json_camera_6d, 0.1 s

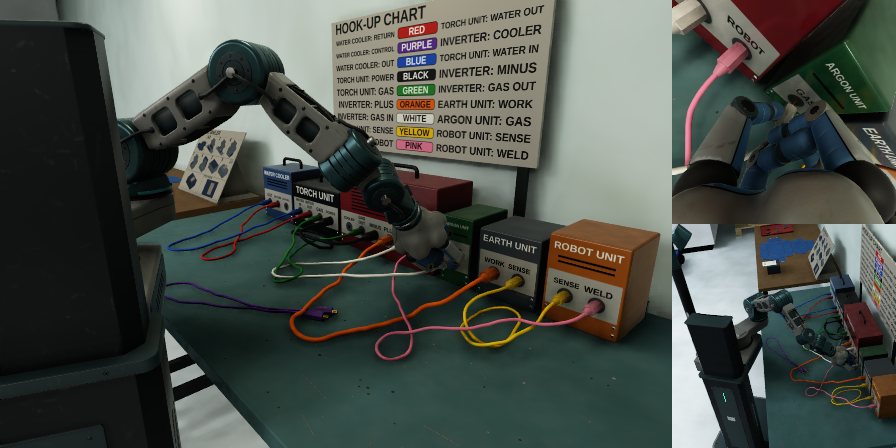R 221 76 890, 56 55 62, 63 20 -75, 11, tips 0 -13 157, -12 0 129, 0 17 157, 24 0 97. Base. Camera 391, -2 -96 -28
{"arm": {"position": [0.221, 0.076, 0.890], "rotation": [0.535, -0.813, 0.230, 0.631, 0.203, -0.749], "gripper": 0.011, "thumb": [0.000, -0.013, 0.157], "index": [-0.012, 0.000, 0.129], "middle": [0.000, 0.017, 0.157], "ring": [0.024, 0.000, 0.097]}, "base": [0.000, 0.000, 0.000]}

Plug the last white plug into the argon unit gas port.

{"arm": {"position": [0.225, 0.075, 0.893], "rotation": [0.533, -0.814, 0.230, 0.631, 0.202, -0.749], "gripper": 0.000, "thumb": [0.000, -0.004, 0.152], "index": [-0.013, 0.000, 0.128], "middle": [0.000, 0.006, 0.151], "ring": [0.024, 0.000, 0.099]}, "base": [0.000, 0.000, 0.000]}
